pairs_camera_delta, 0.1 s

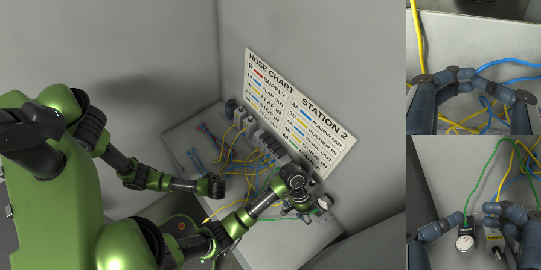R 367 308 1035, 10 52 85, -54 -69 49, 24, tips 0 -21 130, 12 20 130, -12 20 131. L 70 268 1283, 23 43 87, -55 -69 48, 0, tips 0 6 130, 12 -5 132, -12 -5 131. Base. Camera 1277, -10 -52 -85

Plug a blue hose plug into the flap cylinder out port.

R: position x=+0 y=+0 z=+0 grip=+1 thumb thumb_x=+0 thumb_y=+1 thumb_z=+0 index index_x=+0 index_y=+0 index_z=+0 middle middle_x=+0 middle_y=-1 middle_z=+0 | L: position x=+7 y=+17 z=+15 rotation rx=-3.4 ry=-4.2 rz=+3.0 thumb thumb_x=+0 thumb_y=-8 thumb_z=-6 index index_x=+0 index_y=+7 index_z=-4 middle middle_x=+0 middle_y=+6 middle_z=-4
